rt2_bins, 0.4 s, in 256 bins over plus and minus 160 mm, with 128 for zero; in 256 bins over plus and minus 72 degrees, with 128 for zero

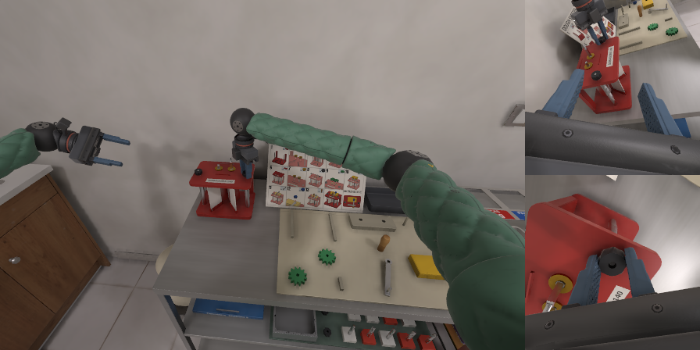R 857 -96 1062, 0 -1 -100, -93 -36 0, 30. L 854 301 1198, -11 -95 -31, -79 27 -55, 65. Base. Camera 153 -14 1565, 79 -16 -59, -20 -98 0

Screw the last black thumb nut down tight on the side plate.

0 128 128 128 129 128 107 161 128 128 128 128 128 128 104 128 128 128
